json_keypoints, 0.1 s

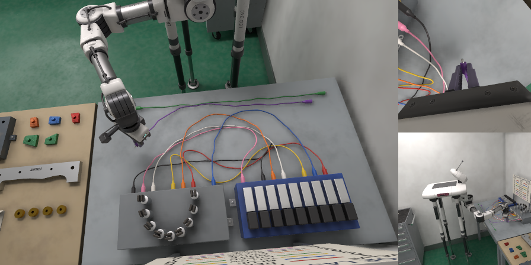R 686 -185 72, 12 -7 -99, -49 -87 0, 13. Base. Camera 945 106 824, -38 -10 -92, -10 99 -6
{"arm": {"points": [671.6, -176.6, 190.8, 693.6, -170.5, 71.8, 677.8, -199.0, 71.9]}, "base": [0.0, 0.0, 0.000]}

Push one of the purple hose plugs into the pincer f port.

{"arm": {"points": [700.3, -144.7, 190.8, 718.5, -139.5, 71.8, 713.3, -158.8, 71.9]}}
